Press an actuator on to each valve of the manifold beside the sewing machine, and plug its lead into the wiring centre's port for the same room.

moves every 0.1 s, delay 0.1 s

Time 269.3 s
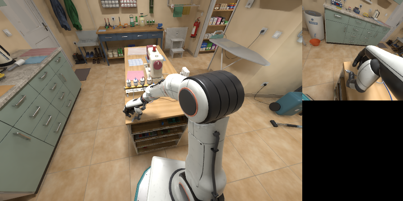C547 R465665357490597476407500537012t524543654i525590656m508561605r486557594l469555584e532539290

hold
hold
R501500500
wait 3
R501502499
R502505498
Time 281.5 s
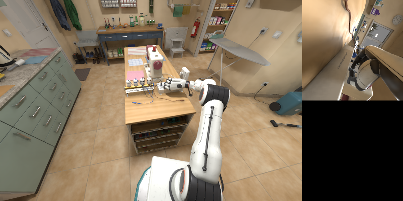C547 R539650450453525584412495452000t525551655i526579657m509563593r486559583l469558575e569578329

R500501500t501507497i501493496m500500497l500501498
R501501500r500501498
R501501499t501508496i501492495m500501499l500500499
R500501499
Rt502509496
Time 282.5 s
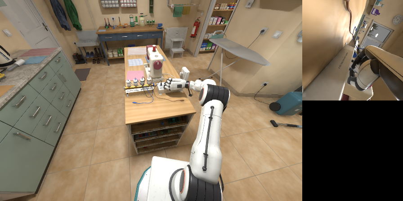C547 R539651450453525584412496452000t524552655i526579657m509564589r486561580l469559572e570578329

hold
R500501497
hold
hold
R500500498
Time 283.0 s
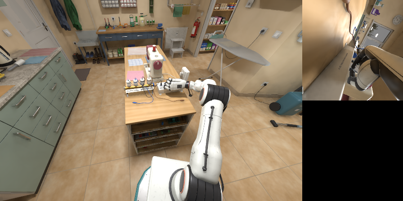C547 R539651450453525584412496452000t524552655i526579657m509564589r486561580l469559572e570578329

hold
hold
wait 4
Rt503514493i503487493m500500501l501500501
Rt504520489i504481489
R500501498t504521489l501500500
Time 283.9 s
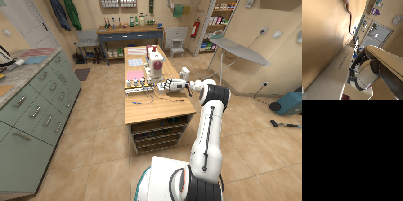C547 R539651450453525584412496452000t525552655i527578657m509564590r486561580l469559573e570578329

R499502498i503480488m500500499
R499503498
R499504498
R500505498
R500505498
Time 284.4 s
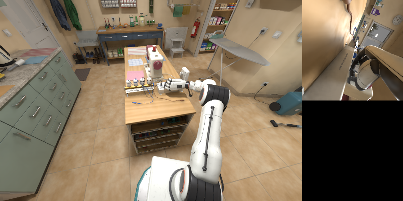C547 R539651450453525585412496452000t524552655i528578657m509564589r486561580l469559573e570578329

R500505498
R500506498
hold
R500505498
hold
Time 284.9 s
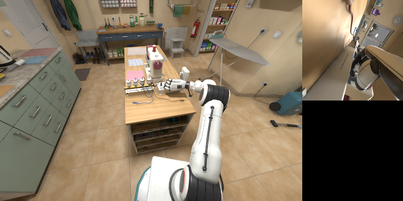C547 R539652450453525585412496452000t523553655i528578657m509564589r486561580l469559573e570578329

hold
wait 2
R500504498
hold
R500505499
R501506499
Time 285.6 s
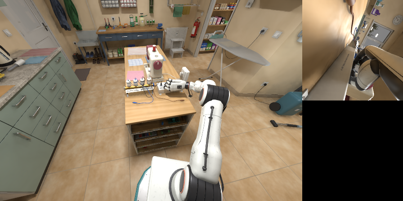C547 R539653450453525585412496452000t523553655i528578657m509564589r486561580l469559573e570579329

R501506499
R501507499t507521489
R501508499
hold
R501510498t504520489i503480487
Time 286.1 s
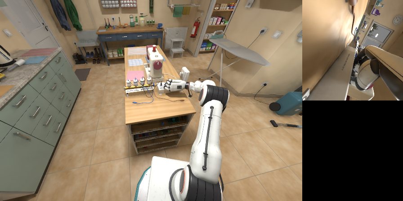C547 R539653450453525585412496452000t523553655i528578657m509564589r486561580l469559573e570580330

R500499499
R500499499
hold
hold
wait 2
R500499498t504516491i504483489m500500498r499501498l500501499
